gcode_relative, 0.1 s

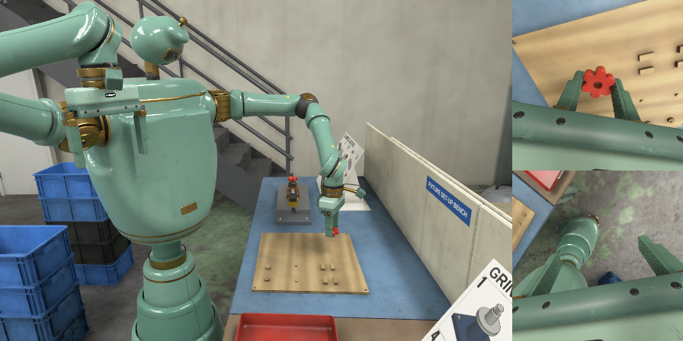R 329 -292 451, 0 0 -100, 0 -100 0, 110. L 454 318 84, 1 0 -100, 15 -99 0, 40. Base. Camera 925 -584 588, -63 73 -28, 76 64 -4

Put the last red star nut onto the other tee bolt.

T2 G91 G1 X-16.3 Y12.6 Z3.2 A0.1 B0.1 C7.6 S30.1
